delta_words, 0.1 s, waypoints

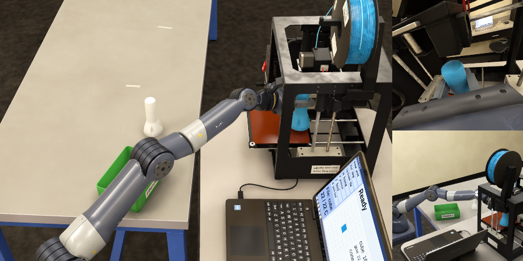R 316 1063 1308, 91 26 32, 33 0 -94, 38. Camera 1260, -2 67 74, 100 3 0

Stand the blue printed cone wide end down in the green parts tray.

R right 1 up 4 away 1 tipaway 0 close 8
